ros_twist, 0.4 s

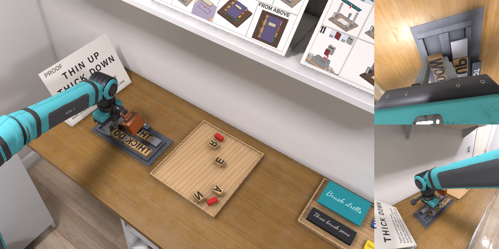R 682 28 36, 0 0 -100, 100 -8 0, 33. Base. Camera 13 -717 1137, 57 34 -75, 52 -85 1

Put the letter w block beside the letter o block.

twist: {linear: {x: 0.000, y: -0.006, z: -0.014}, angular: {x: 0.00, y: 0.00, z: 0.00}}
gripper: {position: 0.028}
cmd_vel: {linear: {x: 0.000, y: 0.000}, angular: {z: 0.000}}
